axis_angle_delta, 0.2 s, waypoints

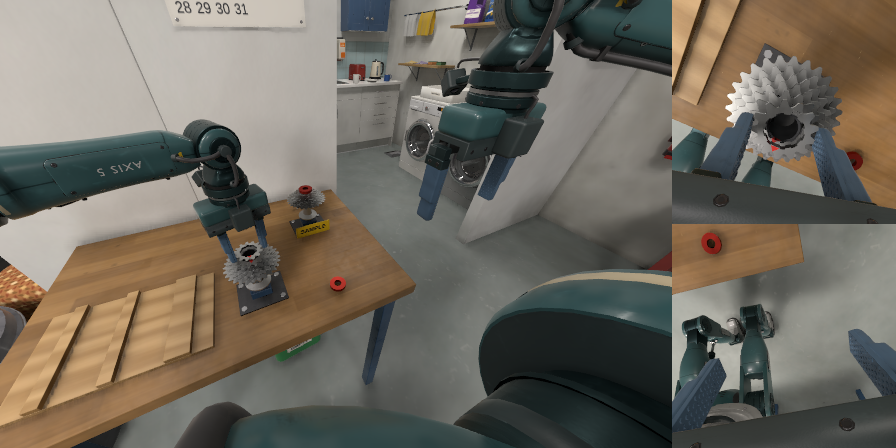R 279 -309 300, 0 0 -100, 0 -100 0, 110. L 481 -13 148, -1 0 -100, 26 -97 0, 54. Base. Camera 107 -36 467, 71 -33 -62, -42 -91 0

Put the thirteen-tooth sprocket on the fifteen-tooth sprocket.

right position: 0.0 0.0 0.0
left position: -0.2 0.1 -0.3; rotation: 0.94 -0.20 -0.27 0.3; gripper: 4.4
base: 0.0 0.0 0.0
